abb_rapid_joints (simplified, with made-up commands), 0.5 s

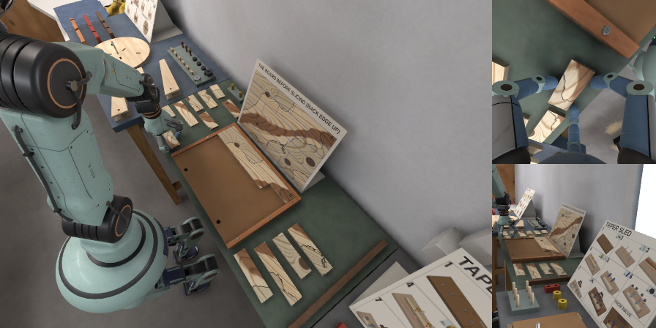R joints -57 0 132 -19 41 -119, 183 269 6, 6 0 -100, -99 -16 -6, 55, tips 0 -36 138, 31 17 137, -30 17 137. Torso joints 139. Base. Camera 208 -352 693, 23 49 -84, 90 -44 0
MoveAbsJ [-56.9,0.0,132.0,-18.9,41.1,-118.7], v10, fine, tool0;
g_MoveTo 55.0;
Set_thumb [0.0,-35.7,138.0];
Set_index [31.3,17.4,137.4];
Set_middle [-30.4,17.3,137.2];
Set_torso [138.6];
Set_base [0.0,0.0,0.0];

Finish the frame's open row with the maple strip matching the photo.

MoveAbsJ [-56.7,1.0,132.4,-19.5,39.6,-118.2], v20, fine, tool0;
g_MoveTo 31.0;
Set_thumb [0.0,-29.8,134.5];
Set_index [24.2,14.2,134.2];
Set_middle [-23.5,14.2,134.1];
Set_base [-0.1,0.0,0.0];
